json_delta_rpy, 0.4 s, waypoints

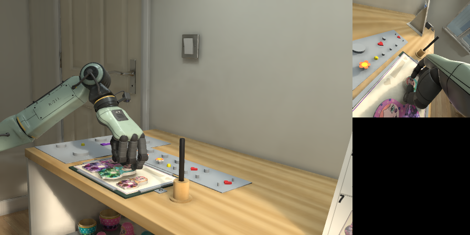R 383 -502 822, -1 0 -100, -29 -96 1, 12, tips 23 34 128, 24 78 132, 8 53 80, -13 50 71. Camera -414 -1090 1140, 86 48 -18, 49 -87 3

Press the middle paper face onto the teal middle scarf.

{"arm": {"position": {"x": 3.4, "y": 0.8, "z": -0.3}, "rotation": {"roll": 0.4, "pitch": 1.1, "yaw": 11.3}, "grip": 0.00, "thumb": {"thumb_x": -0.3, "thumb_y": 1.8, "thumb_z": -1.5}, "index": {"index_x": 0.0, "index_y": -5.0, "index_z": -2.0}, "middle": {"middle_x": 0.0, "middle_y": 1.0, "middle_z": -2.0}, "ring": {"ring_x": 0.0, "ring_y": 0.0, "ring_z": -0.1}}}
